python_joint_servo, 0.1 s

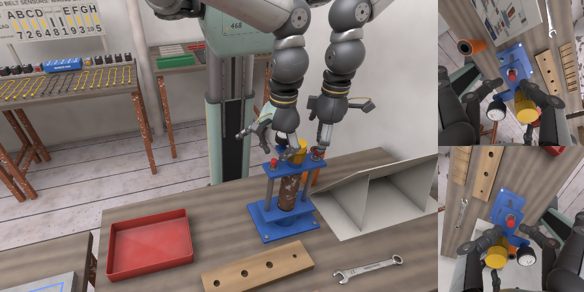R joints 113 17 -118 107 -63 15 -32, 481 -60 313, -1 0 -100, -86 -52 1, 28, tips 0 -24 145, 23 103 129, 0 21 146, -23 103 129. L joints 114 18 -120 110 -63 15 -31, 477 75 312, -1 1 -100, 86 -50 -1, 28, tips 0 24 145, 23 -102 129, 0 -21 146, -23 -102 129. Torso joints 853. Base. Camera 927 -318 734, -76 19 -62, 26 96 -3
right.servo_j([1.973, 0.290, -2.066, 1.875, -1.104, 0.268, -0.566])
right.gripper.move(0.028)
right.move_thumb(0.000, -0.024, 0.145)
right.move_index(0.023, 0.103, 0.129)
right.move_middle(0.000, 0.021, 0.146)
right.move_ring(-0.023, 0.103, 0.129)
left.servo_j([1.993, 0.316, -2.092, 1.915, -1.092, 0.255, -0.543])
left.gripper.move(0.028)
left.move_thumb(0.000, 0.024, 0.145)
left.move_index(0.023, -0.102, 0.129)
left.move_middle(0.000, -0.021, 0.146)
left.move_ring(-0.023, -0.102, 0.129)
torso.move(0.853)
base.move(0.000, 0.000, 0.000)

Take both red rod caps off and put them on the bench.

right.servo_j([1.936, 0.282, -2.081, 1.865, -1.085, 0.228, -0.561])
right.move_middle(0.000, 0.022, 0.147)
left.servo_j([1.957, 0.312, -2.108, 1.909, -1.066, 0.213, -0.542])
left.move_middle(0.000, -0.022, 0.146)
